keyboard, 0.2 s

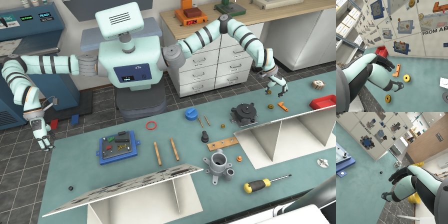R -518 584 400, -1 100 0, 25 0 -97, 35, tips 12 16 105, 18 63 105, 3 63 106. L 469 636 662, -1 100 0, -94 -1 35, 44, tips 13 -11 105, 18 -67 106, 4 -67 105. Base. Camera 738, -6 74 67, 100 8 0

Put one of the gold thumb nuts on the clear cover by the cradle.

R> x1 L> d12 f32 w1
